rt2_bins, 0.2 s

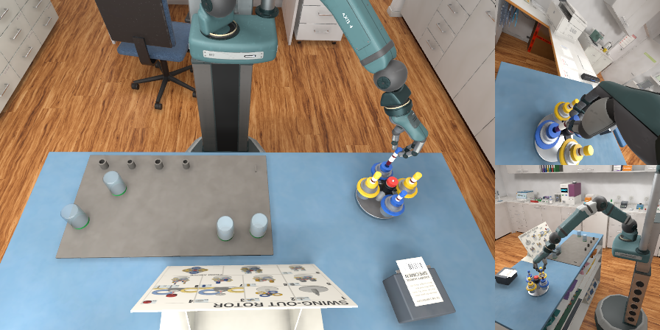R 528 535 200, 3 3 -100, 68 73 4, 7, tips 15 34 124, 21 55 125, 4 56 125. Base. Camera 1039 51 862, -56 5 -83, 2 100 4

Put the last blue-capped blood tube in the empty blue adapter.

0 128 128 119 128 128 128 255 128 128 128 128 128 128 128 128 128 128 128 128
